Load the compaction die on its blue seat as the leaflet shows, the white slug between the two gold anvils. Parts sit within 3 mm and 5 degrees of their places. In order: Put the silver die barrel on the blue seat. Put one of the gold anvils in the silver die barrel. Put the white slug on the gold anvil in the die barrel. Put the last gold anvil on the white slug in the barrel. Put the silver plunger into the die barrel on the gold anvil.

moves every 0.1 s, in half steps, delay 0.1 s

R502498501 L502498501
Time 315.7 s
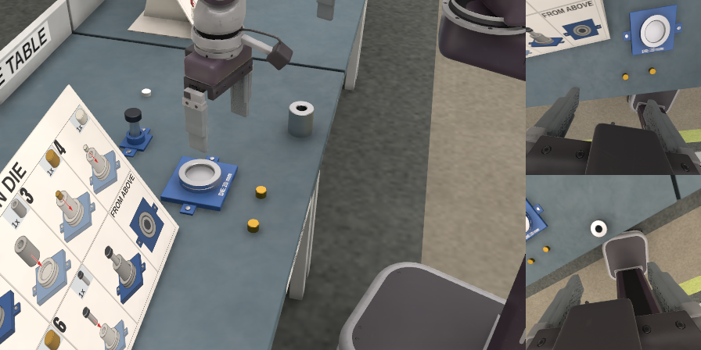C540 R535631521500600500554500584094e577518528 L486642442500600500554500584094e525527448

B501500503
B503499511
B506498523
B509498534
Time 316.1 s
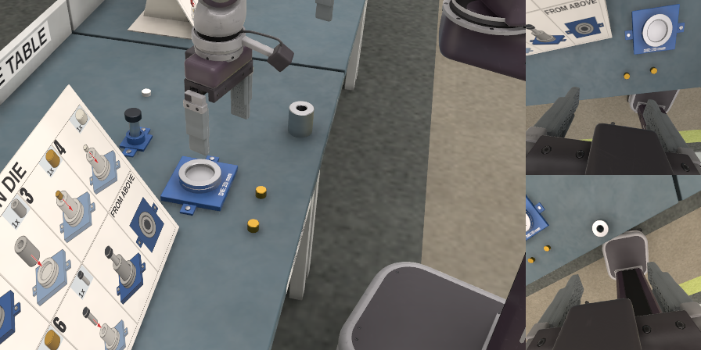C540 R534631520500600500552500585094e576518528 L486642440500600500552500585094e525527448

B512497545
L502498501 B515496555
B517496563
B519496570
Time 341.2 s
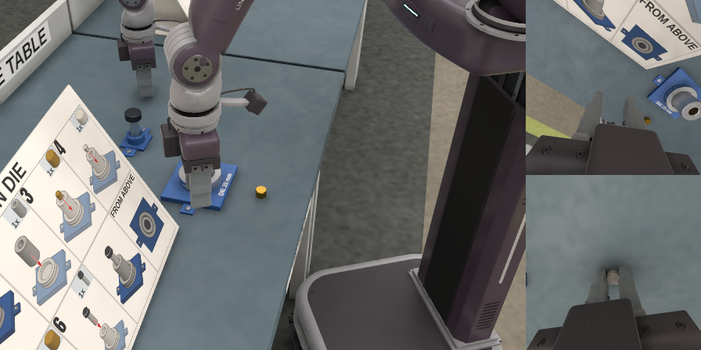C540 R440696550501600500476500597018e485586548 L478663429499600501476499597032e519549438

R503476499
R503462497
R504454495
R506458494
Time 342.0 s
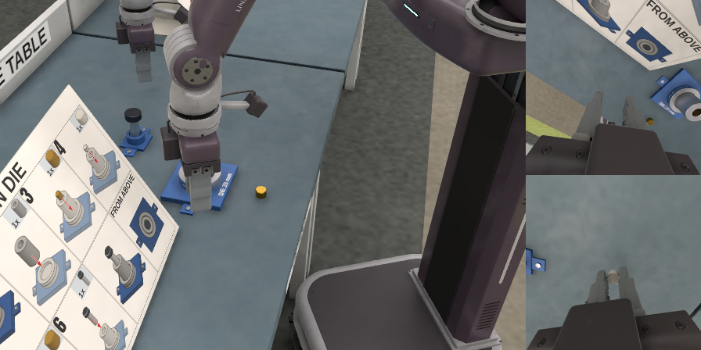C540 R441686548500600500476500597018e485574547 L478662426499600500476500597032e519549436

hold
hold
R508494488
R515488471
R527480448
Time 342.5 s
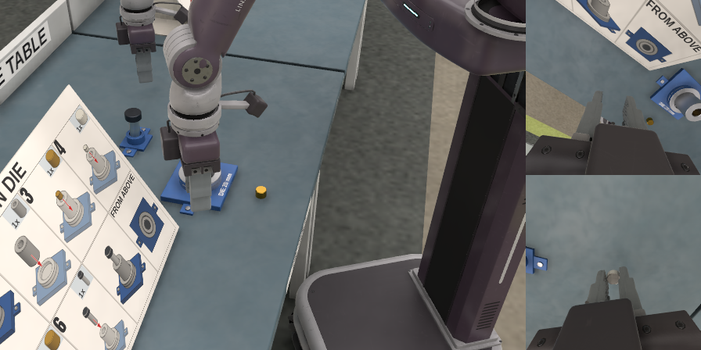C540 R441685547500600500476500597018e485574546 L478662427499600500476500597032e519549437

R536474427
R543468413
R545466405
R547462399
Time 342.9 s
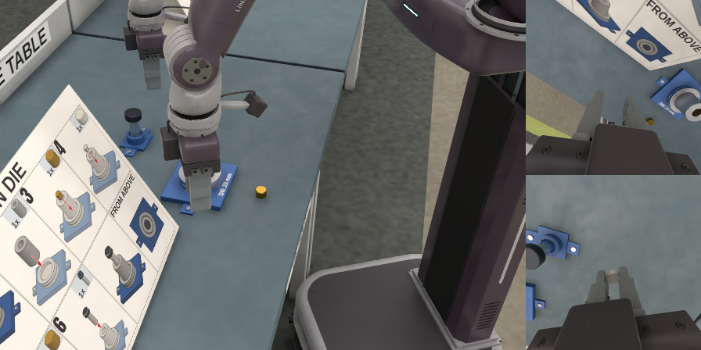C540 R448680531500600501476499597018e487566537 L478662426500600500476500597032e519549437

R545460397
R548462396
R549466398
R551472401
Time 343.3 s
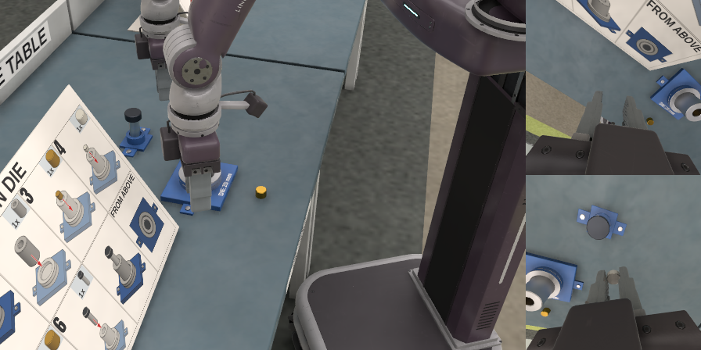C540 R456673513500600501476499597018e492556523 L478662426500600500476500597032e519549437

R551476399
R551484399
R546488401
R541496412
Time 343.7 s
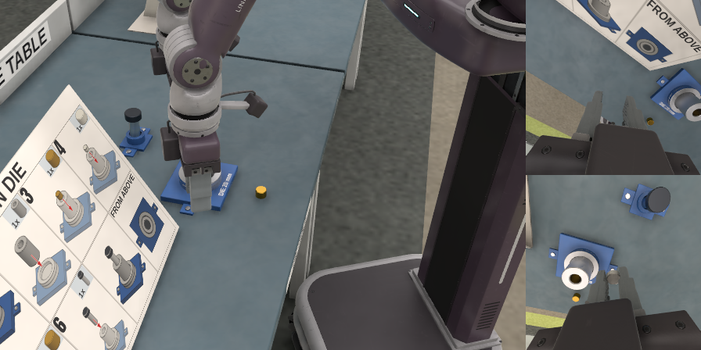C540 R467669489500600501476499597018e499552509 L478662426499600500476500597032e519549437

R535502429
R526510452
R517514472
R508512488
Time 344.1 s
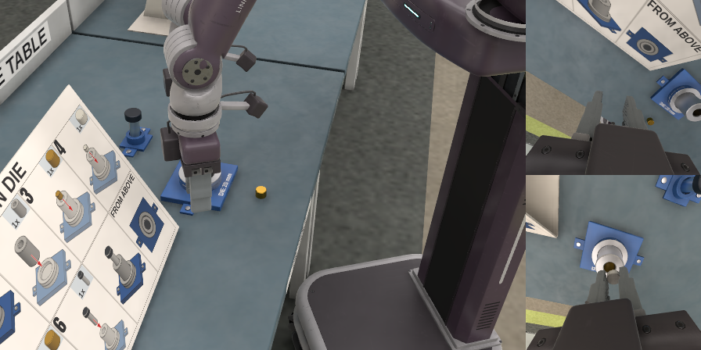C540 R474670476500600501476499597018e504554500 L478662426499600500476500597032e519549437

R503506497
hold
R501500503
hold
hold
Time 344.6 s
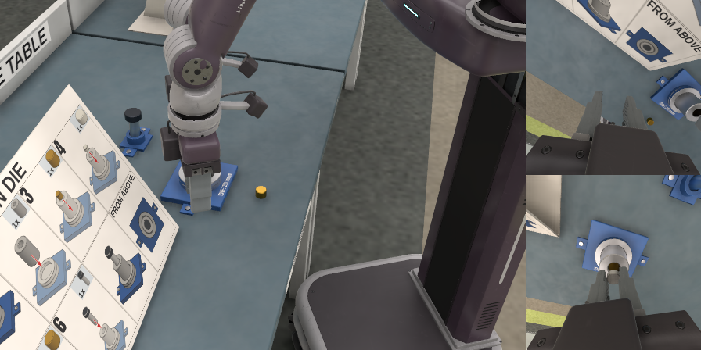C540 R474672475500600500476500597018e504556499 L478662426499600500476500597032e519549436

hold
hold
R501498503
R501498504
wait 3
R504506501
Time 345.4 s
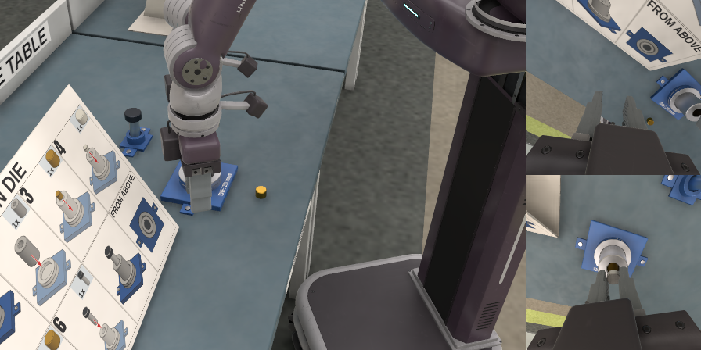C540 R474671475500600500476500597018e504556499 L478662426499600500476500597032e519549436

R504514501
R503518503
R503518503
R504516501
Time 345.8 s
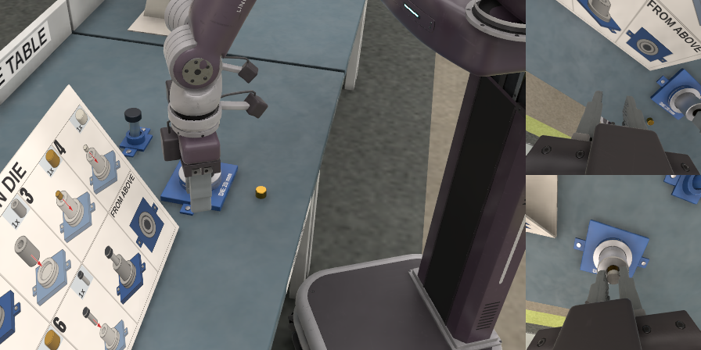C540 R474674475500600500476500597018e504558499 L478662426499600500476500597032e519549436

R502510501
R502506501
R503504503
hold
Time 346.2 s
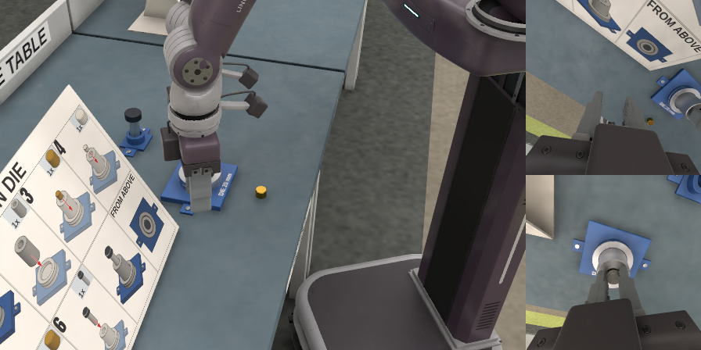C540 R474677475500600500476500597018e504560498 L478662426499600500476500597032e519549436

hold
R503500503500500500514
hold
hold
hold
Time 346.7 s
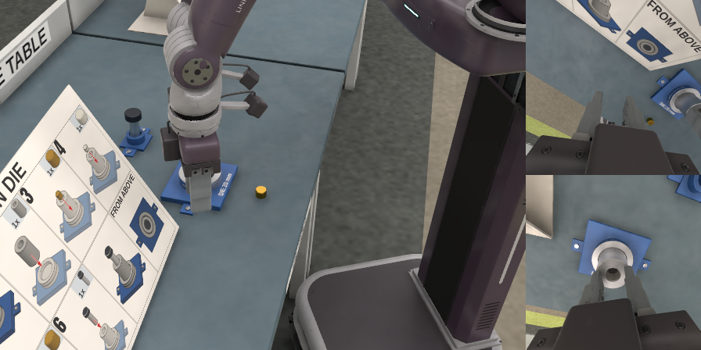C540 R475677476500600500476500597032e504561498 L478662426499600500476500597032e519549436

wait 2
R502486501
R504474499
R520468496499504502500
R540474492499510502514
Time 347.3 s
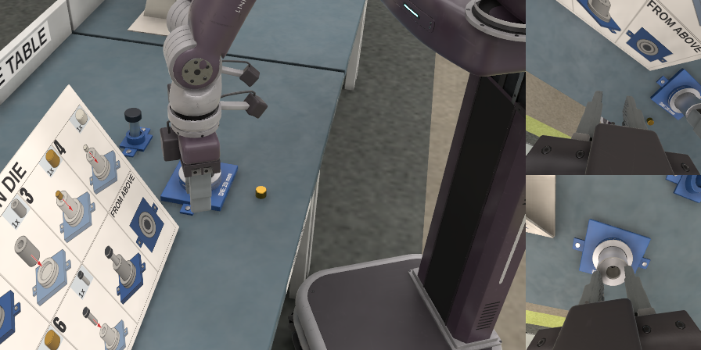C540 R475675475500600500476500597032e504558498 L478662426499600500476500597032e519549436

R559490487500516500500
R572510485501520498500
R577534483500524500500
R581550484500528500500
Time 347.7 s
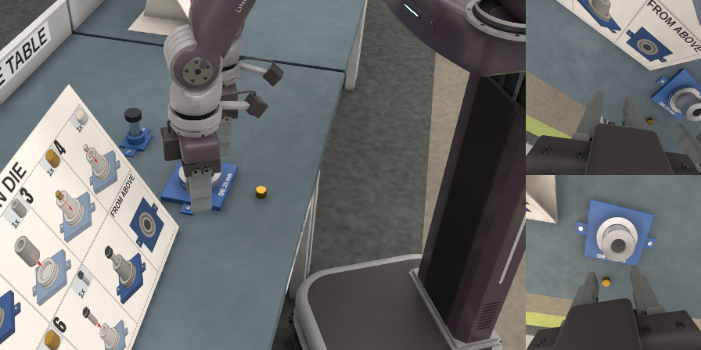C540 R486673473500600500486500599046e510554495 L478662426499600500476500597032e519549436

R572556485498526499500
R556552490498520499500
R533546494498514499500
R518536497
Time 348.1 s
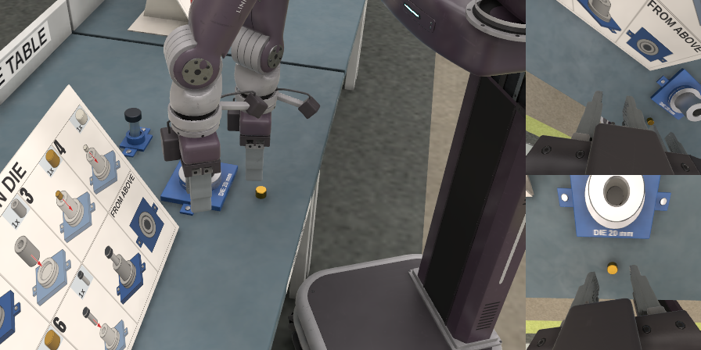C540 R500684469500600500504500600046e516561488 L478662426499600500476500597032e519549436

R506522500
R501510503500500500500
hold
hold
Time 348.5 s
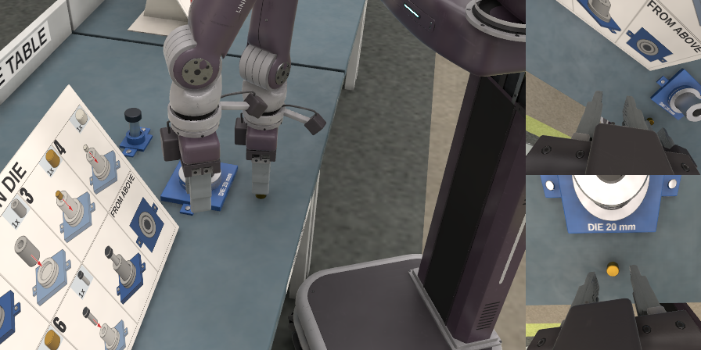C540 R502690469500600500507500600046e516566487 L478662426499600500476500597032e519549436

hold
R502504501
R502512501
R500518500
R499518502
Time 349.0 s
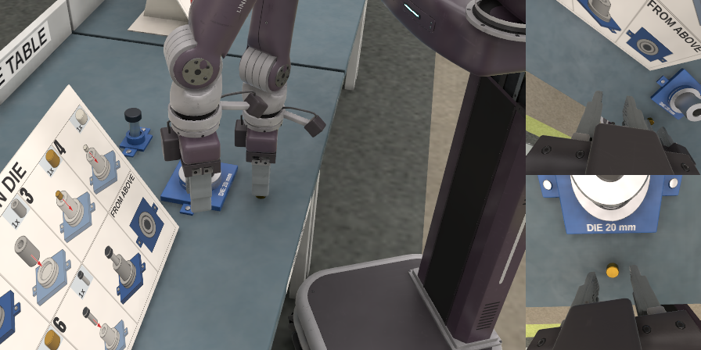C540 R502691469500600500507500600046e516568486 L478662426499600500476500597032e519549436

R501516503
R502512501
R502506501
R502502501
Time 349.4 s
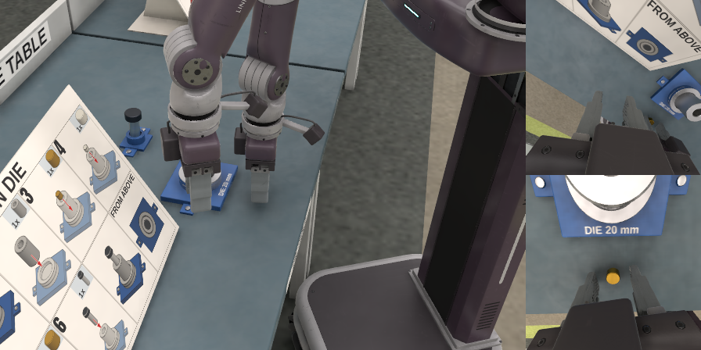C540 R502695469500600501507499600046e516571486 L478662426499600500476500597032e519549436

hold
R501500503498500499466
hold
hold
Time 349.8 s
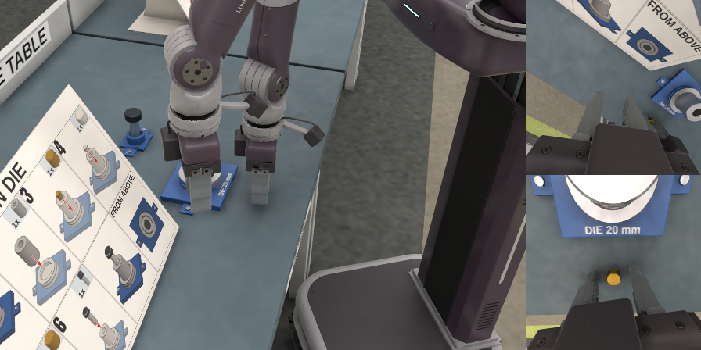C540 R502695469500600500507500600046e516572486 L478662426499600500476500597032e519549436

hold
hold
R500498500500500500492
R500492500
R501482503
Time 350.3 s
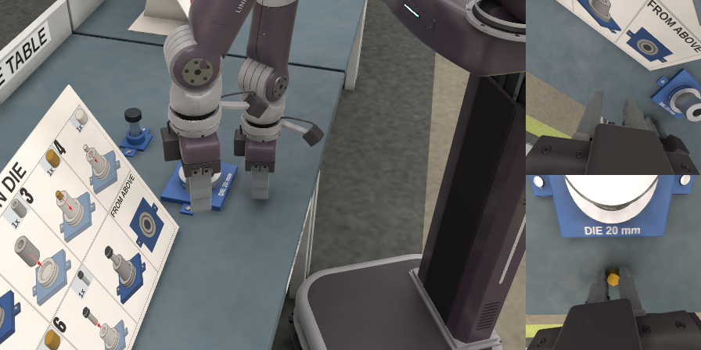C540 R502695469500600500507500600018e516572486 L478662426499600500476500597032e519549436

R499470502
R497460501
R495458503
R494466504
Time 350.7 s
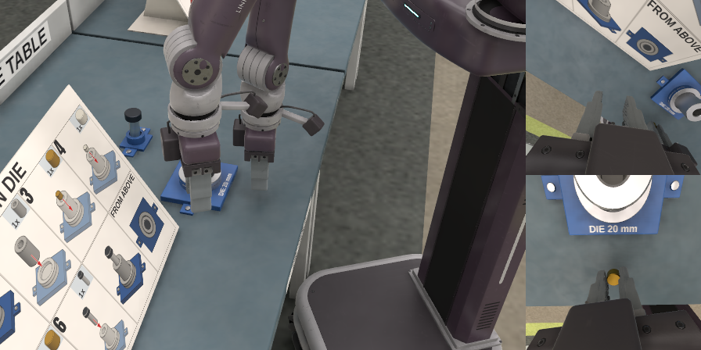C540 R501690469500600500507500600018e516567487 L478662426499600500476500597032e519549436

R495478503
R497490501
hold
hold
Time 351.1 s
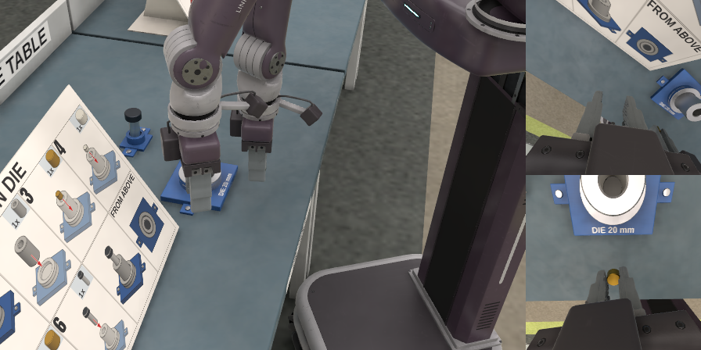C540 R500685469500600500507500600018e516562488 L478662426499600500476500597032e519549436

hold
R492486504
R481472507501500503500
R465450510
R453434515
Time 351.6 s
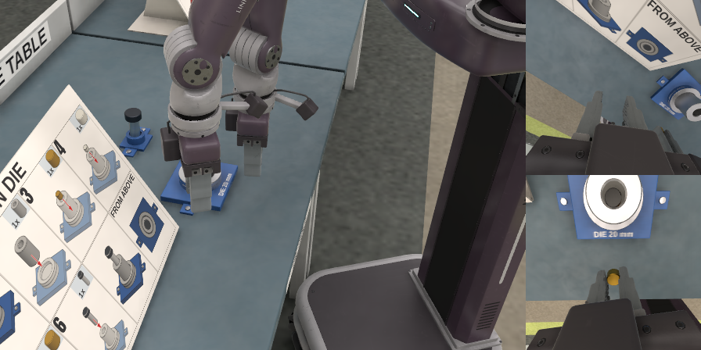C540 R497682469500600500507500600018e515560489 L478662426499600500476500597032e519549436

R436428517
R424438520
R421460519
R429484517
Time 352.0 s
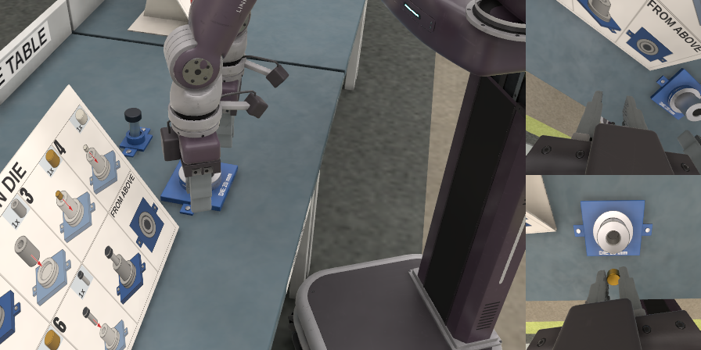C540 R486670472500600500507500600018e510551495 L478662426499600500476500597032e519549436

R451506514500500500500
R474516509
R490514505
R499506504
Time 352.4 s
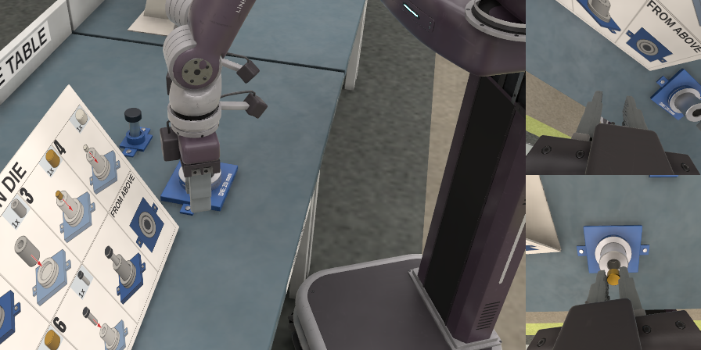C540 R475670475500600500507500600018e505554499 L478663426499600500476500597032e519549436

hold
R502500501
hold
hold
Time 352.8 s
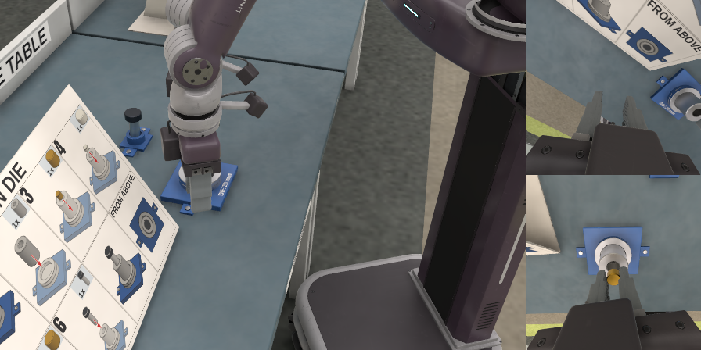C540 R474671475500600500507500600018e505555499 L478662426499600500476500597032e519549436

R501504503
R501512503
R501518503
R502518501
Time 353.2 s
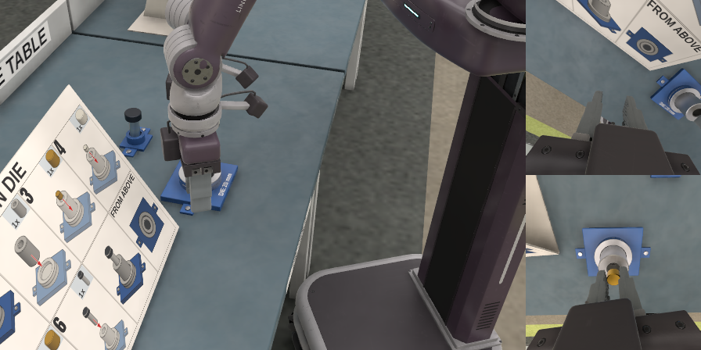C540 R474673475500600500507500600018e504556499 L478662426499600500476500597032e519549436

R502514501
R504510501
R503508503
R501506503
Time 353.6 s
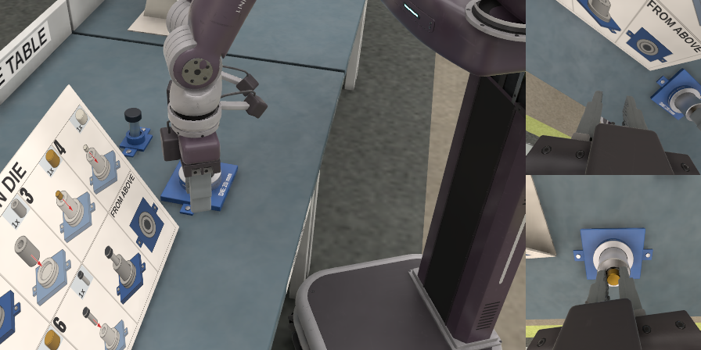C540 R474676475500600500507500600018e504559498 L478662426499600500476500597032e519549436

R501504503
R503504503
hold
hold
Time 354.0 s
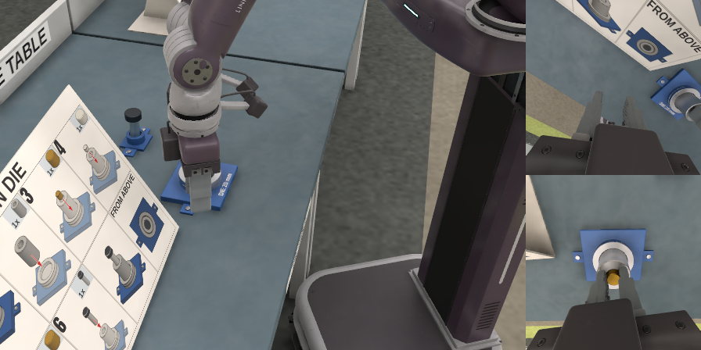C540 R474677475500600500507500600018e504560498 L478663426499600500476500597032e519549436

hold
R501500503500500500514
hold
hold
R502496501
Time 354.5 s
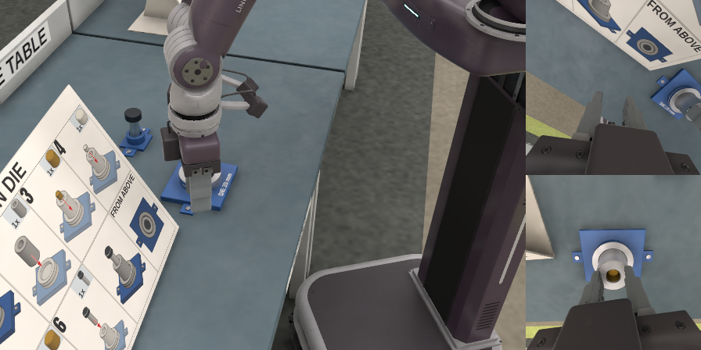C540 R474678475500600500507500600032e504561498 L478662426499600500476500597032e519549436

hold
hold
hold
R499488502
R496474505
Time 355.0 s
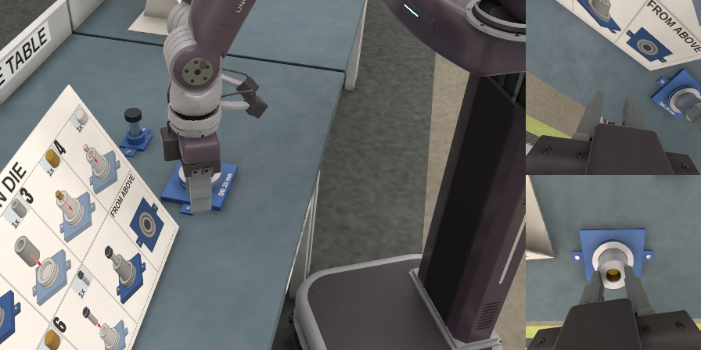C540 R474677475500600500507500600032e504561498 L478662426499600500476500597032e519549436

R486464517
R474462529500500500525
R454468544
R437478558
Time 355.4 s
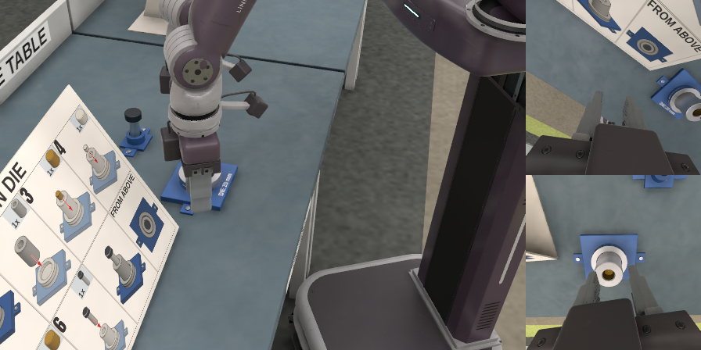C540 R470670479499600500507500600056e503556501 L478662426499600500476500597032e519549436

R428490567
R426496569
R425500571
R426506569
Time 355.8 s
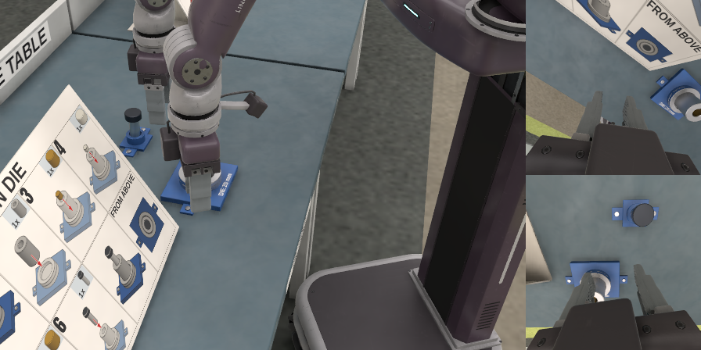C540 R455669493500600500507500600057e496556511 L478662426499600500476500597032e519549436

R434512563
R448520553
R468524536
R483524522
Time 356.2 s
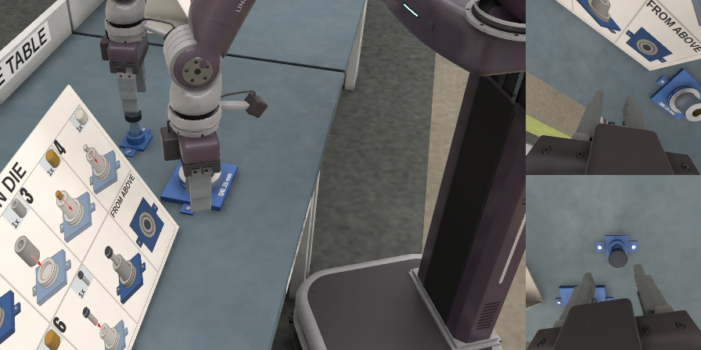C540 R443671504500600500507500600057e490564520 L478662426499600500476500597032e519549436

R493516510
R499508502
R503502499
hold
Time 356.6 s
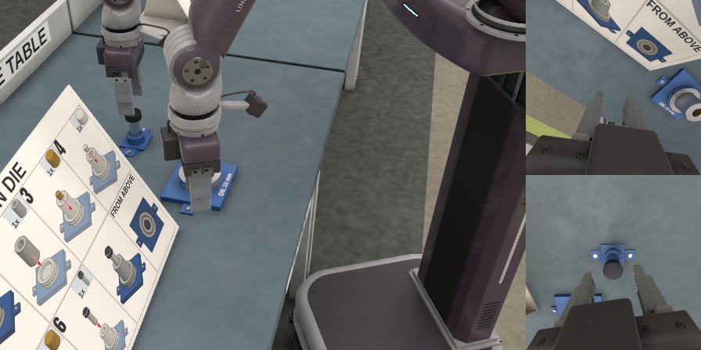C540 R441675507500600500507500600057e488569522 L478662426499600500476500597032e519549436

hold
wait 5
R502506501
R502516501
R502524501
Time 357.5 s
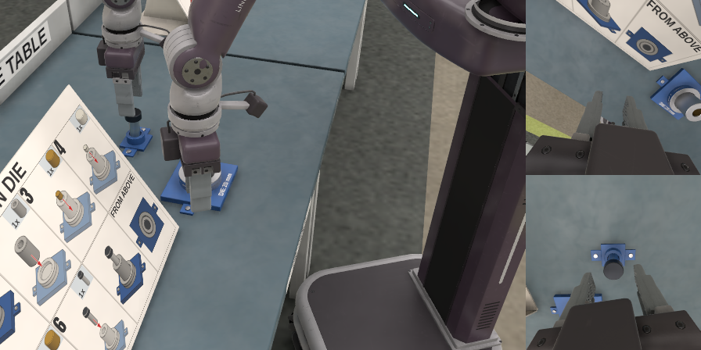C540 R441676507500600500507500600057e488569521 L478662426499600500476500597032e519549437

R502526501500500500500
R504526501
R504522501
R502514501
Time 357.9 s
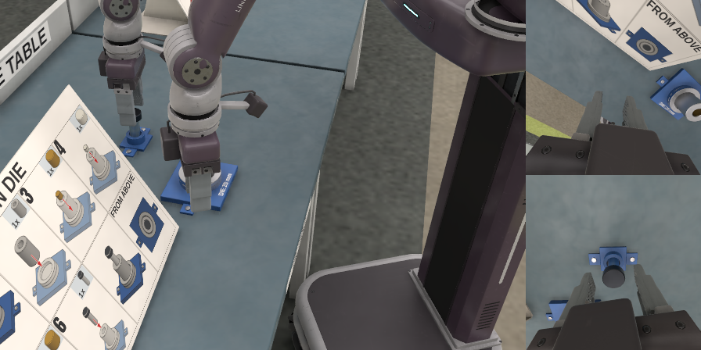C540 R441681507500600500507500600057e488575521 L478662426499600500476500597032e519549437

R502508501
hold
hold
R502498501500500500466
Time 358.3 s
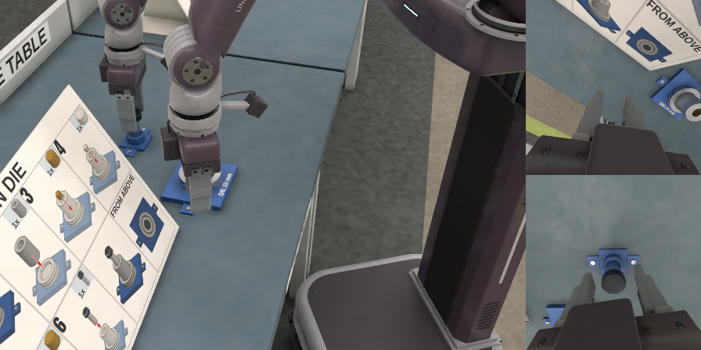C540 R441684507500600500507500600057e488577521 L478662426499600500476500597032e519549437

hold
hold
hold
R501496503
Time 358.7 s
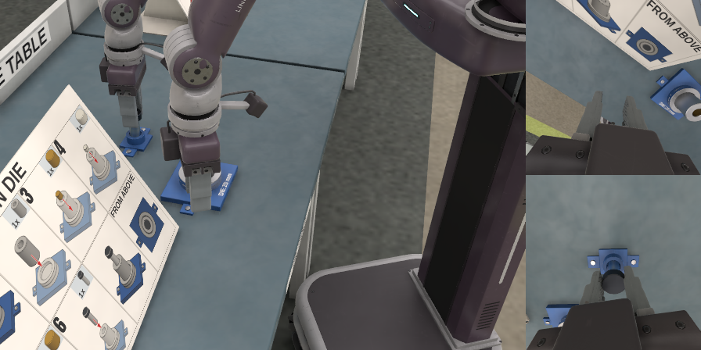C540 R441684507500600500507500600031e488577521 L478662426499600500476500597032e519549437

R502486501
R502472501500500500490
R500456500
R502448501
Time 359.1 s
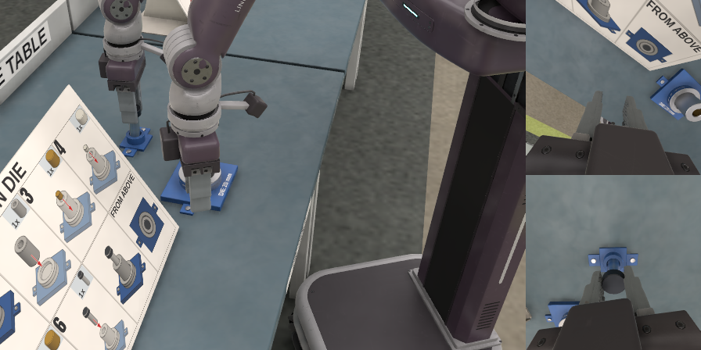C540 R441681507500600500507500600031e488575521 L478662426500600500476500597032e519549437

R504454501
R504466501
R504480501
hold
